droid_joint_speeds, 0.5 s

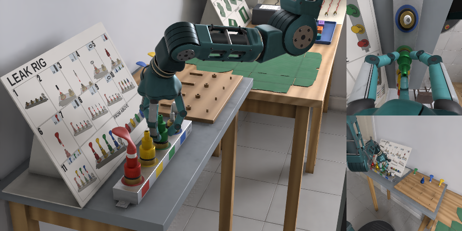R joints -29 5 95 -37 -84 -112, 421 113 56, 0 0 -100, -77 64 0, 27, tips 0 -21 152, 19 11 152, -20 11 152. Torso joints 842. Base. Camera 262 1167 605, 11 -90 -43, -99 -12 0

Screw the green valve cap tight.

[0.01, 0.29, -0.39, -0.04, -0.80, 1.14, 0.92, 0.000, 0.000, 0.000, 0.000, 0.000, 0.000, 0.000, 0.000, 0.000, 0.000, 0.000, 0.000, 0.000]
